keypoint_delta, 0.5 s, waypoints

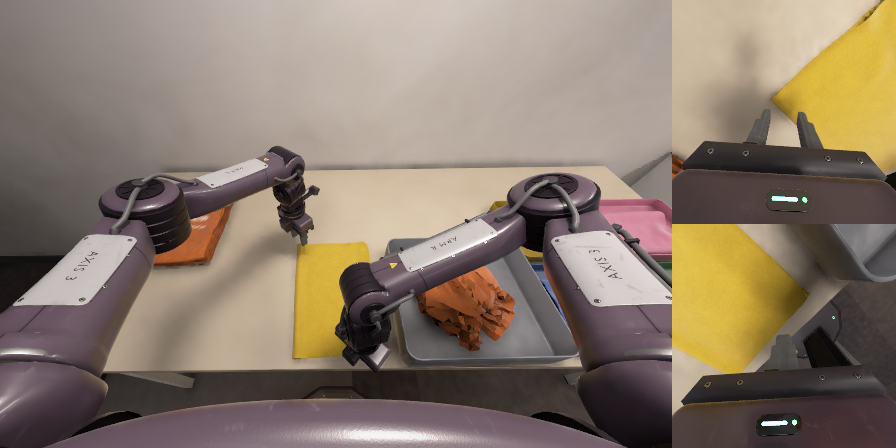R 46 634 130, 0 100 0, 74 0 -67, 0. L -127 625 462, 0 100 0, 71 0 -71, 38. Base. Head 0 50. Camera 697, -1 77 64, 100 1 0

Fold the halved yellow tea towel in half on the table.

R493499499502500500502500500 L493500499501500501501500501 B500500501
